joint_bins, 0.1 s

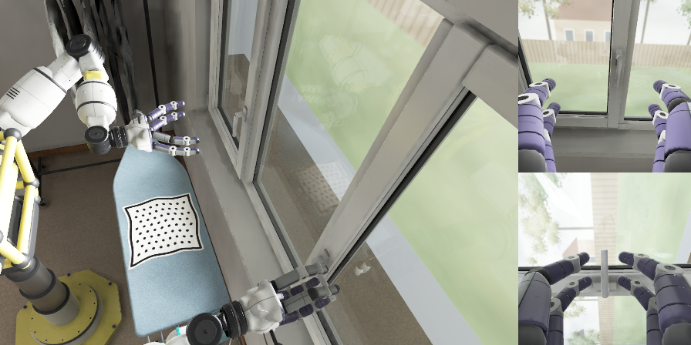R joints 125 64 -115 92 -148 22 72, 1006 -607 1388, 100 8 0, -1 0 -100, 60, tips 29 -43 235, 29 42 235, -29 42 235, -29 -42 235. L joints 120 35 -104 132 -158 96 14, 765 181 1314, 100 8 0, 8 -100 2, 202, tips 29 117 234, 29 -117 235, -29 -117 235, -29 117 234. Torso joints 580. Camera 617 -853 2259, 30 59 -75, 94 -30 14

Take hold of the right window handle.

128 128 128 128 128 128 128 76 128 128 128 128 128 128 128 128 128 128 128 128 128 128 128 128 128 128 128 255 128 128 128 128 128 128 128 128 128 128 128 128 128
